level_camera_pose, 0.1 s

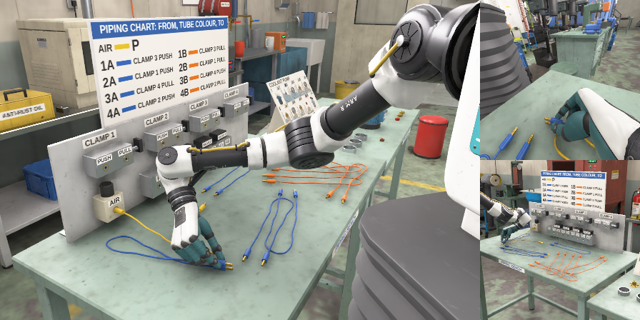R -46 503 653, 62 76 -18, -27 -1 -96, 1, tips 16 34 125, 16 57 126, 6 43 71, -10 41 63, -22 39 57. Base. Camera 528, 0 38 92, 100 -1 0
R488626413562576482473499404001t500500500i500500500m500500500r500500500l500500500 B500500500

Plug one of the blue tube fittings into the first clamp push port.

R489626413562576482473499404000t501524490i505476489m500500498r500500498l501501498
